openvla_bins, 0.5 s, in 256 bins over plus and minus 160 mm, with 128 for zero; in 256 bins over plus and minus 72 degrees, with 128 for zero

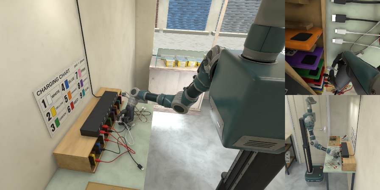R -156 174 982, -63 51 -59, 16 83 53, 2, tips 18 34 106, 19 57 107, 7 45 63, -10 43 56, -22 42 51. Base. Camera 731, 3 -84 -54

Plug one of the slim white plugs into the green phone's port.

124 133 121 128 128 128 0 127 127 129 127 130 130 128 128 129 128 128 129 128 127 129 128 128 128
